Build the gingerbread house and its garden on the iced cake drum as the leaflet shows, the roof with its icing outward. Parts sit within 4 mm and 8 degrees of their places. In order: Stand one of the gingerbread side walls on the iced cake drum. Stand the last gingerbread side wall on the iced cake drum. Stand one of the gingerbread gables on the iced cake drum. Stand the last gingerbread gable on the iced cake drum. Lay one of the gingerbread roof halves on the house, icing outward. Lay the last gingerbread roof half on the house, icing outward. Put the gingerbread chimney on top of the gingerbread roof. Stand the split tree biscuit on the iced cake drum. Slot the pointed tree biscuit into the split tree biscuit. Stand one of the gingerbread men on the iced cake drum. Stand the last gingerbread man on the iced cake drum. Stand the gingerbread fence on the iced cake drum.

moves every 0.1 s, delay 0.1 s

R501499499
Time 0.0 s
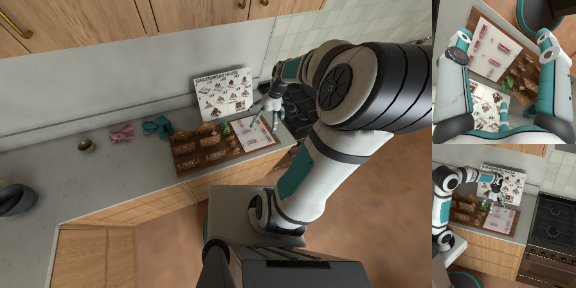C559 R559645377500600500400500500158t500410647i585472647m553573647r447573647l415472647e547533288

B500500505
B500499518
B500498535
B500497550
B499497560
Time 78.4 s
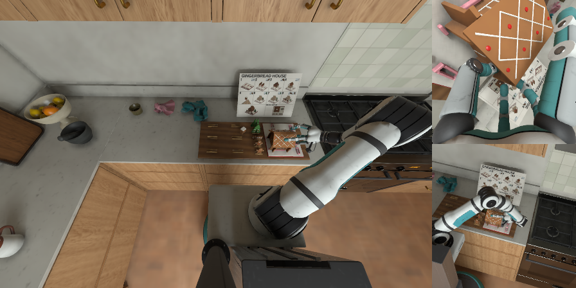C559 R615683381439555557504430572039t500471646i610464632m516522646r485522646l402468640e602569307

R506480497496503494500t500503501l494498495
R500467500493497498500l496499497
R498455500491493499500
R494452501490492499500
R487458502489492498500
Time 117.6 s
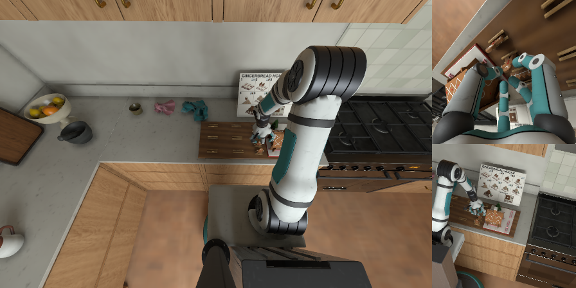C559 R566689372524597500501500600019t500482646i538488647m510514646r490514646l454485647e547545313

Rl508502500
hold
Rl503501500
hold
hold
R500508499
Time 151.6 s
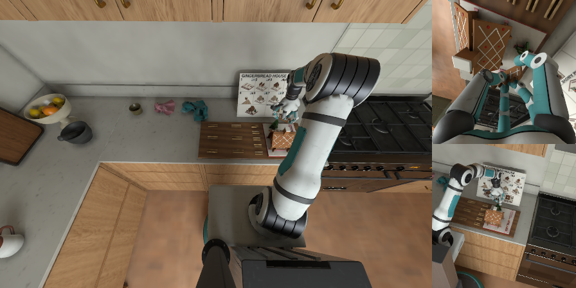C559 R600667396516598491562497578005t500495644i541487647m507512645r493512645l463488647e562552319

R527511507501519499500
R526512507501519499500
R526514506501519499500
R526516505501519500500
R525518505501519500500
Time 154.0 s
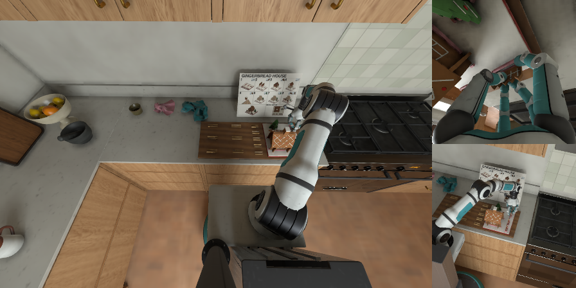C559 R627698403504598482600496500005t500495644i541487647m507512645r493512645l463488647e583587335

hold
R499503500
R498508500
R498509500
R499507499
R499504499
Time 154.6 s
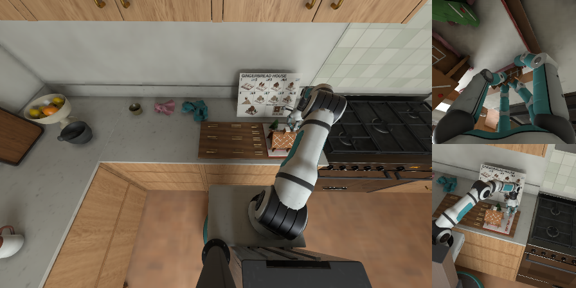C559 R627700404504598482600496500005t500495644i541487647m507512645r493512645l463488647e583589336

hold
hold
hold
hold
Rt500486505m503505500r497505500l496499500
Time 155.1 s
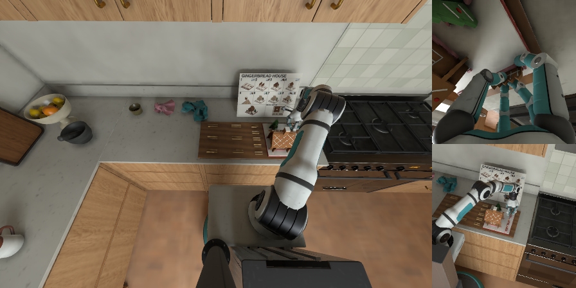C559 R627702404504598482600496500005t500496644i541487647m507512645r493512645l463488647e583590336

Rt500487504
Rt500487504m503505500r497505500
Rt500495502m504504500r496505500
Rt500502499m504504501r496504501
Rt500505499m503502502r497502502
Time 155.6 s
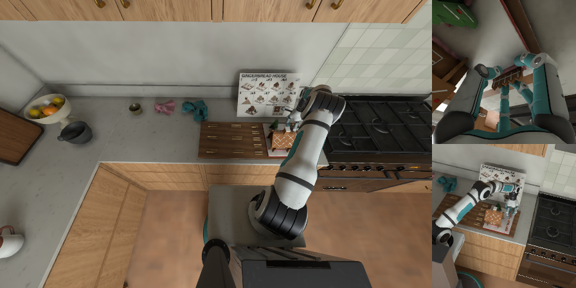C559 R627702404504598482600496500023t500482648i541487647m510517644r489517644l460487647e583590336

Rt500505498m502501502
Rt500503499
hold
Rr500499500
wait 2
R499491499t500491500i558481492m500499500l441481493
R499482498t500487500i571477483m502502500r498502500l429477483
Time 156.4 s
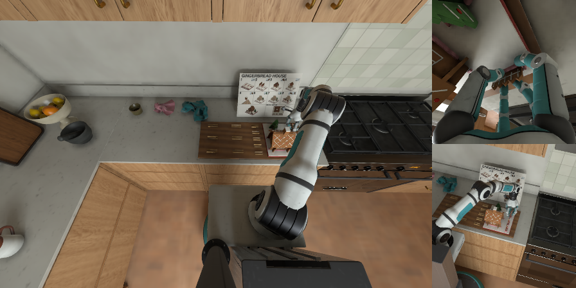C559 R627702404504598482600496500022t500488646i541487647m513519646r487518646l460487647e583590336

R498471496t500485500m504505500r496505500
R496464492t500487500i523492487m506508500r494508500
R494457487t500489500i509497493m506509500r493509500l490497492
R492453483t500489500i505499496m507509500r493510500l497499497
R491452482t500489500i504499497m507509500r493510500l498499498
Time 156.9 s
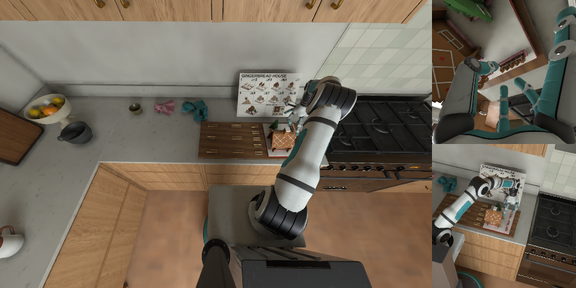C559 R626686401504598483600496500046t500468646i609464632m518525646r482525646l389464631e580577332

R490453482t500489500m507510500r493510500
R491455484t500489500m507510500r493510500l499500500
R491458485t500489500m507510500r493510500
R493467489t500489500m507510500r493509500
R495477492t500491500m506508500r495508500
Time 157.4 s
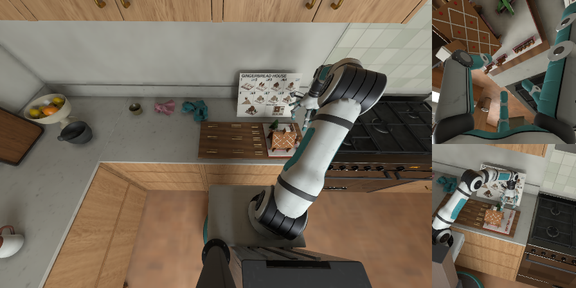C559 R621662392504598483600496500081t500451647i613464629m528539646r471539646l386463629e574559321

R498489496
hold
Rr499501500
hold
hold
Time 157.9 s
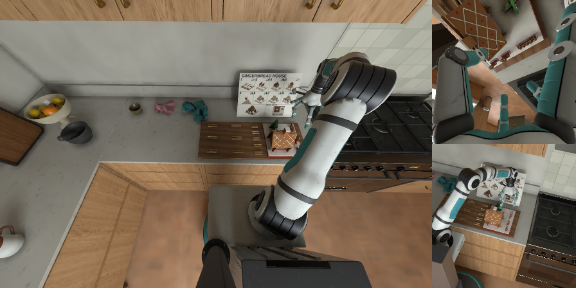C559 R620656390504598482600496500099t500442647i613464629m534547646r466547646l387464629e573556318

R497491498499493500500t500504500m498497500r502497500
R493485497498486500500t500507500m496494500r504494500
R487485495497482500500t500510500m494492500r506492500
R483490493496481500500t500511500m493491500r507491500
R481494493495481501500t500511500m493491500r507490500
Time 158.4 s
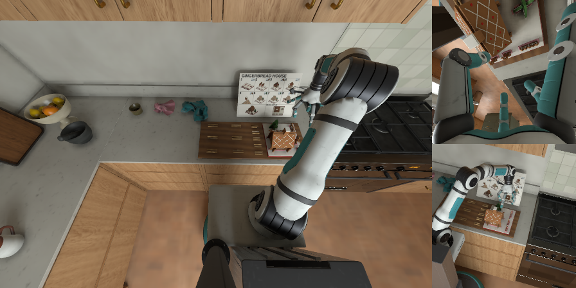C559 R616651389507598480598497521084t500450647i613464629m530541646r471541646l387464629e570553317

R481497494495482501500t500511500m493491500r507490500
R482500494496482501500t500511500m493491500r507490500
R482501493496481501500t500511500m493491500r507491500
R483501493496481501500t500511500m494491500r507491500
R483503493495481501500t500511500m493490500r507491500
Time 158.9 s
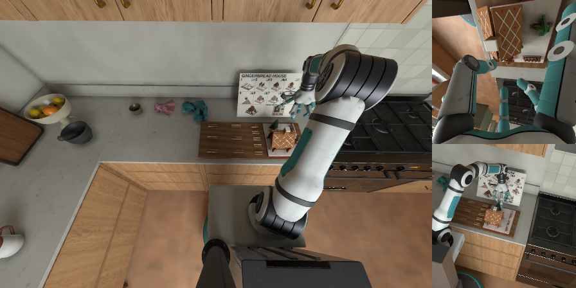C559 R607651386514596476584501554050t500468647i613464629m520528646r481527647l387464629e564549315

R484504494495482501500t500510500m493490500r506490500
R484504495495482501500t500505500m497496500r503495500
R484504495495481501500t500504500m497496500r503496500
R484505494495481502500t500503499m499498499r501498499
R484504493495482502500t500506497i498500501m497495498r503496498l502500501
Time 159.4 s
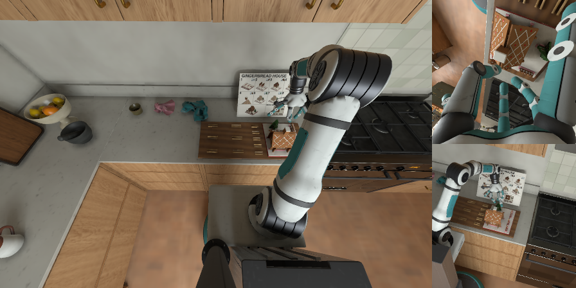C559 R598653383521594473560509579027t500479647i613464629m513518647r487517647l387464629e559547314

R484504493495482502500t500501500i500500499m499498500r501499500l500499500
R485505494495482501500t500499501i501500499
R485506494495482501500
R485506495495482502500
R486505495494481502500
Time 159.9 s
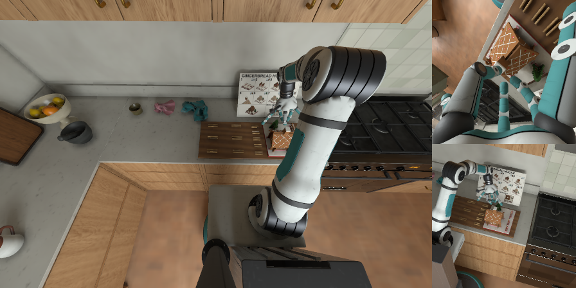C559 R589657380529592473527520594023t500481647i613463629m512516647r488516647l387463629e554545312

R486505495494482502500
R485506494494482502500
R485506494494482502500
R485506494494482502500
R485506494494482502500
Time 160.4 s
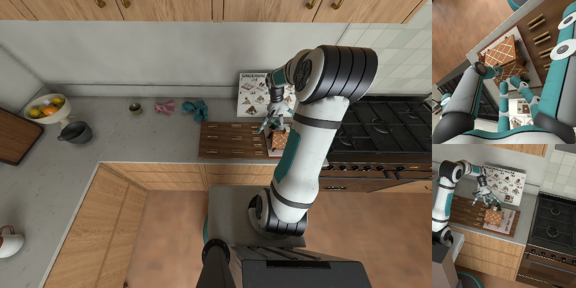C559 R582660378535590473496530595023t500481647i613464629m512516647r488516647l387463629e550545312

R485507493494482502500
R485508493494482502500
R486509493494482502500
R485510493493482502500
R485511493493482502500
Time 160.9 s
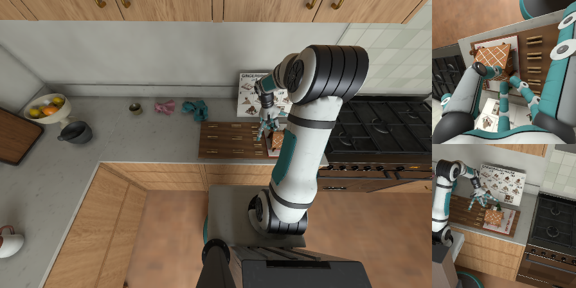C559 R574664375540588476464540584023t500481647i613464629m512516647r488516647l387463629e546544312

R485512493493482502500
R486514492493483502500
R488517491494485502500
R490521491495487502500
R496529491497492502500
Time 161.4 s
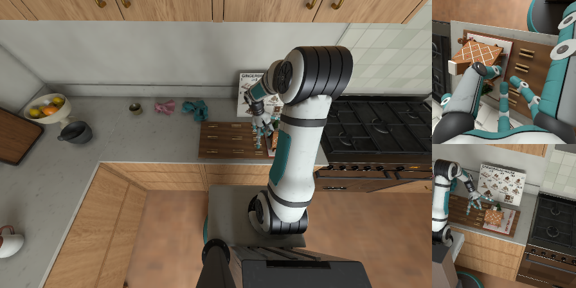C559 R566673371545586478439548563023t500481647i613464629m512516647r488516647l387463629e542545314

R504537491
R511533493
R513522496
R509510498
hold
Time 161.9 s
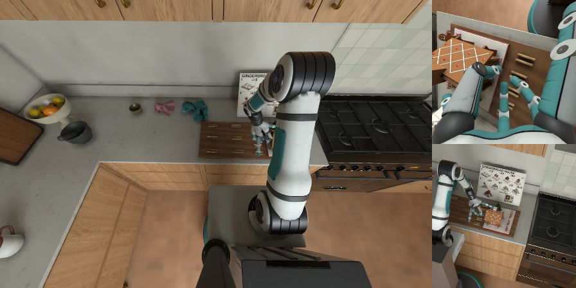C559 R569688368545587478436548559023t500481647i613464629m512516647r488516647l387463629e542551321

hold
hold
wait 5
R502500499
hold
hold
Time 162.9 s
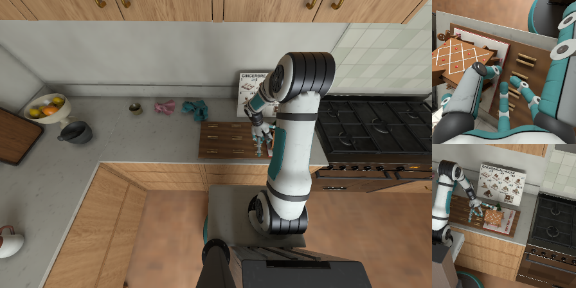C559 R570688368545587478435548559023t500481647i613464629m512516647r488516647l387463629e543552322

hold
R506499499
R510499498
R512499498
R511499499
R509499499
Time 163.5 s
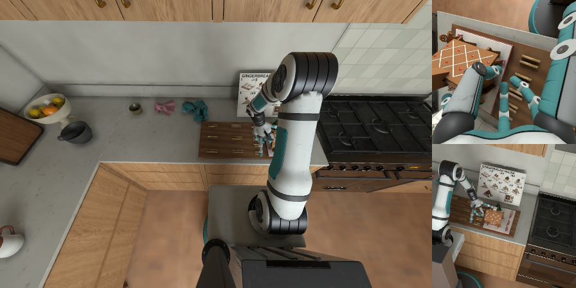C559 R573688368545587478435548559023t500481647i613464629m512516647r488516647l387463629e544552322

R506499499
R504499499
R504499499
R504499499
R504499499t500499500
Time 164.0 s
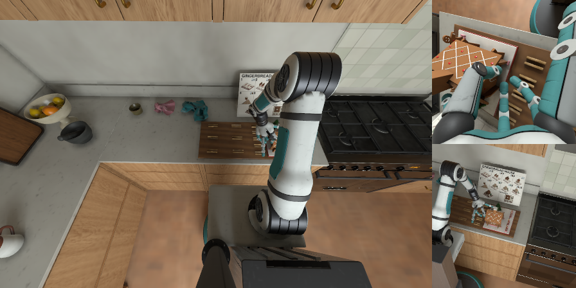C559 R576688368545587478435548559023t500481647i613464629m512516647r488516647l387463629e546552322

hold
hold
hold
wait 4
R493500499t500497500m502503500r498503500
R484499499t500493500m504506500r496506500
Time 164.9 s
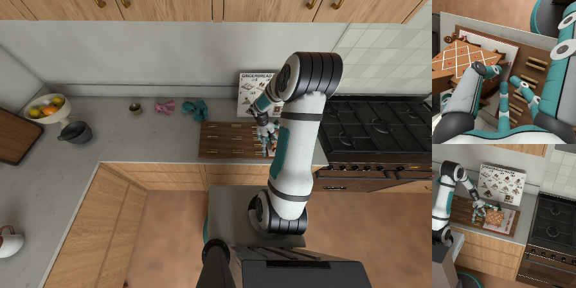C559 R576688369545587478435548559025t500479647i613464629m512516647r488516647l387463629e545552322

R480494499t500490500m506508500r494508500
R482487498t500489500m507509500r493509500
R491476498t500489500m507510500r493510500
R502465498t500489500m507510500r493510500
R511456499t500489500m507510500r493510500
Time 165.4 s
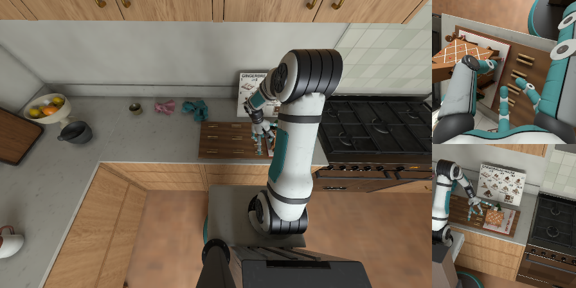C559 R569681368545587479435548559053t500465647i613464629m520527646r480528647l387463629e542548318

R516453499t500489500m507510500r493510500
R516454499t500489500m507510500r493510500
R514458499t500489500m507510500r493510500
R511467500t500489500m507509500r493509500
R508478499
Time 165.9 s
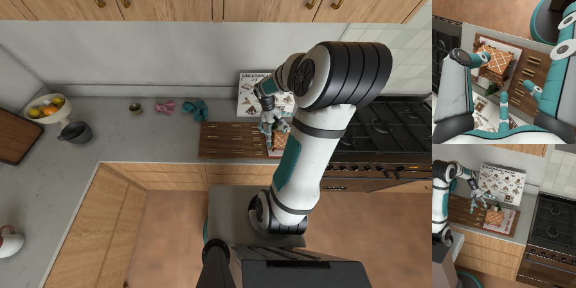C559 R576657368545587479435548559088t500448647i613464629m530542647r470542647l387463629e545539304

R504489499
hold
hold
hold
hold
hold
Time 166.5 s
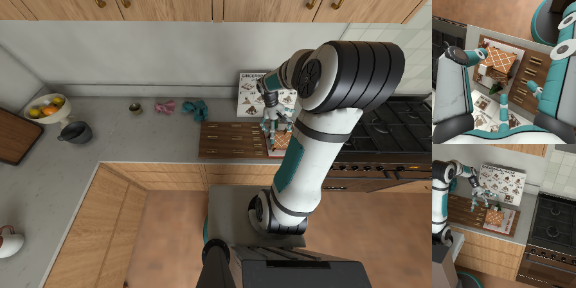C559 R577653368545587478435548559099t500442647i613464629m534546647r466547647l387463629e545538301

hold
R507495500499496504500t500504500m498497500r502497500
R513491502497493509500t500507500m496494500r504494500
R518493503496491513500t500510500m494492500r506492500
R519498504496489514500t500511500m493491500r507491500
R519502504498488513500t500511500m493491500r507491500
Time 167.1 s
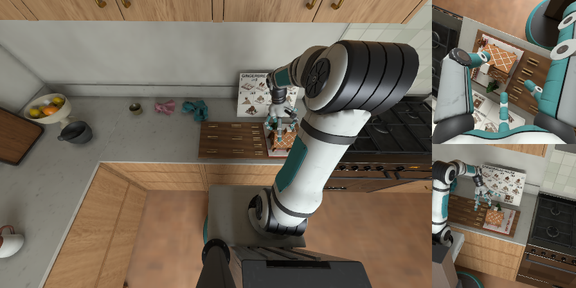C559 R582651370535591479423541549084t500450647i613464629m530540647r470541647l387463629e548537300

R518503504499488513500t500511500m493490500r507490500
R518502503500487513500t500511500m493490500r507490500
R518502503502487512500t500505500m497496500r503496500
R518503502503486512500t500507498i498500502m496495498r504495498l501501501
R518504503504486511500t500502500i499500500m499499500r501499500l500501500
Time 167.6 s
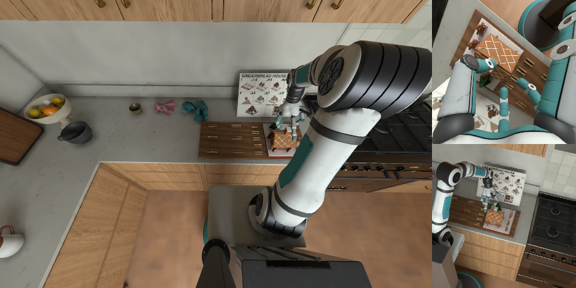C559 R591653373517597484406520528055t500465647i613464629m521529647r479529647l387463629e554538300

R518506504506486510500t500504500m497497500r502497500
R517508504507486509500t500506498i499500501m497496499r503495499l501500501
R514511503507487507500t500500501i502499498m500500501r500499500l499499499
R511511502506489505500t500501500m500499500r500499500
R506507500504493503500t500507498i501500499m496495498r504495498l502501502
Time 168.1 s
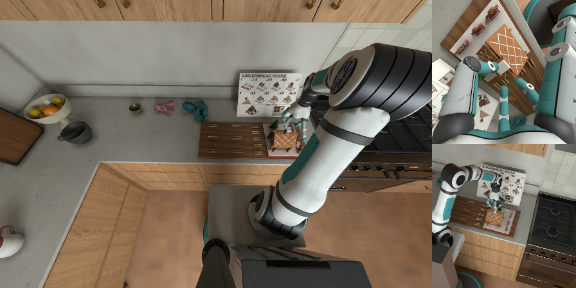C559 R598658376502600497400502504046t500470646i611464631m518526646r482525646l388463630e560539300

Rt500499500i502499498m499499500r500500501l500500499
Rt500498501i503499497r500501501
Rt500495502
Rm501501501l498500499
Rl500500501
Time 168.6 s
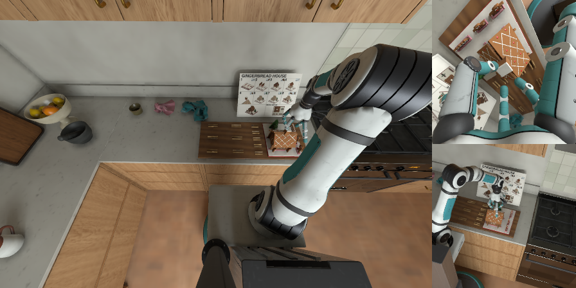C559 R600660376501600499400501500045t500469647i611464631m518524646r482525647l387463629e562540300

Rl500500501
hold
hold
hold
R499499499
hold
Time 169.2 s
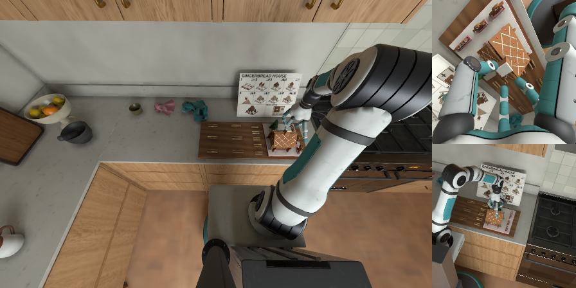C559 R600660376501600499400501500045t500469647i611464631m518525647r482525647l388464630e562540300

hold
hold
R500506498
R499513498
R499517498
R500518499
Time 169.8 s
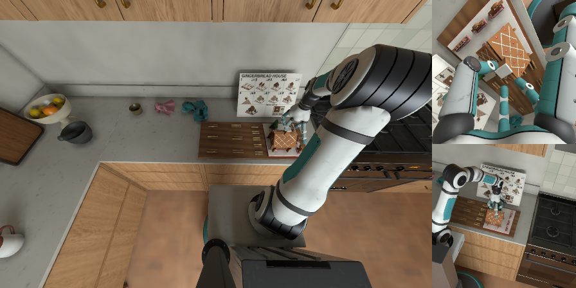C559 R599662376501600499400501500045t500469647i611464631m518525647r482525647l388464630e562540302

R500515498
R500510498
R500504499
hold
hold
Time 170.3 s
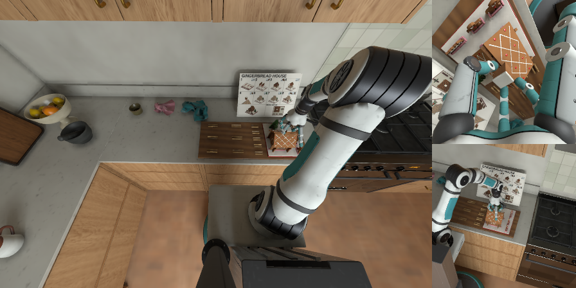C559 R599669376501600499400501500045t500469647i611464631m518525647r482525647l388464630e564542305

hold
Rt500504500i501500499m498497500r502497500
Rt500505500m497495500r503496500
Rt500505500m497495500r503496500
Rt500505500m497495500r503495500
Rt500505500m496495500r503495500
Rt500505500m496495500r503495500
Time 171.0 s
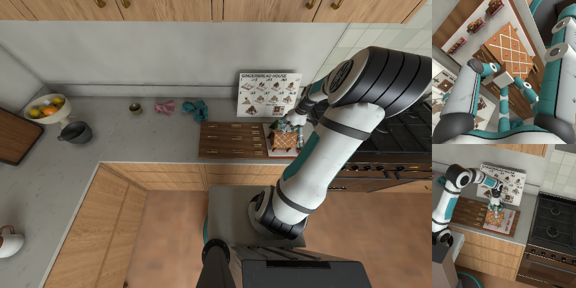C559 R599669376501600499400501500034t500475647i610464632m515520647r485521647l388464630e564542305

Rt500505500m496495500r503495500
Rt500505500m496495500r504495500
Rt500502499m498498499r501498499
Rt500507496i501500499m496494496r504495496l501500500
Rt500513492i498501501m493489492r507490493l503501503
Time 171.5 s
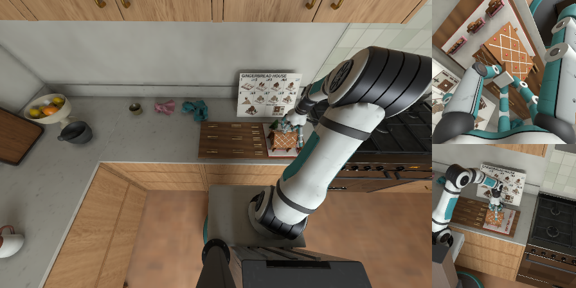C559 R599669376501600499400501500024t500479648i610464632m511516648r488516648l388464630e564542305

Rt500517490i495502504m492487491r508488492l506502505
Ri494502505r506489493l506502505
Ri496501503m495487493r505488494l506502505
Rt500516491i498500501l506502504
Ri499500501l504501503
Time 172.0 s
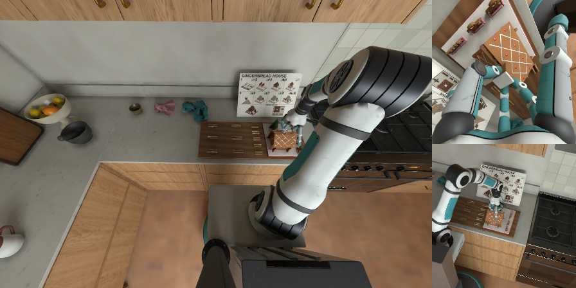C559 R599669376501600499400501500020t500480646i602467639m509515646r491515646l396466637e564542305

hold
R500498498
R500497498
R499496499i499500500m496486493r504488493
R498498499
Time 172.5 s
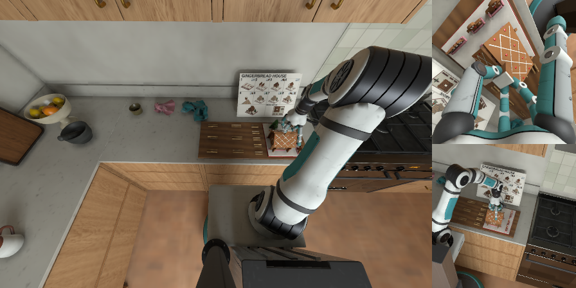C559 R599669375501600499400501500020t500480646i600467640m509515646r491515646l400467640e564542304

Ri498501501m497486493r503487494
R499501499i496502503
R499501499i495502503
R499501499
R500501499i499500500m497486493r502487494
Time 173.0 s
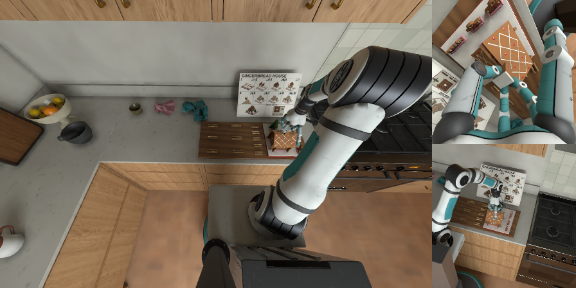C559 R598669375501600499400501500020t500480646i596469642m509514646r490515646l400467640e563542305

Ri498500501
hold
hold
hold
Ri499501500m498485493r502487494
hold
